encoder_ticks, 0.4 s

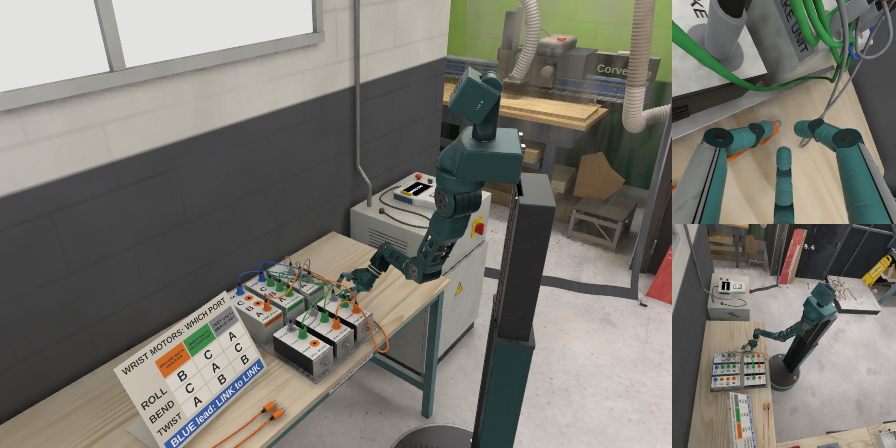R joints 53 17 62 46 -88 2, 479 -268 55, 75 -13 -65, 10 -95 30, 29, tips 0 -23 153, 19 11 152, -20 11 152. Torso joints 810. Base. Camera 86 1326 1252, 22 -85 -48, -97 -24 -2
2648,2242,2756,2570,1044,2074,29,0,-23,153,19,11,152,-20,11,152,810,0,0,2048

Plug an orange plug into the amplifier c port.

2639,2245,2738,2569,1060,2087,29,0,-23,153,19,12,152,-20,12,152,810,0,0,2048
